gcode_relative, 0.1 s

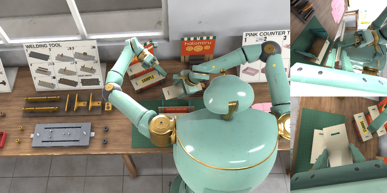R 368 166 218, 12 48 -87, 93 26 27, 62. L 445 233 254, -56 -71 -42, -47 -14 87, 18. Base. Camera -429 197 1507, 51 9 -86, 1 -100 -10

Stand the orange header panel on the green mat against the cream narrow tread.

T1 G91 G1 X-3.7 Y5.6 Z-4.9 A-0.4 B2.0 C-2.8 S52.0
T2 G91 G1 X10.6 Y-6.3 Z1.3 A1.0 B-3.9 C-0.9 S17.6
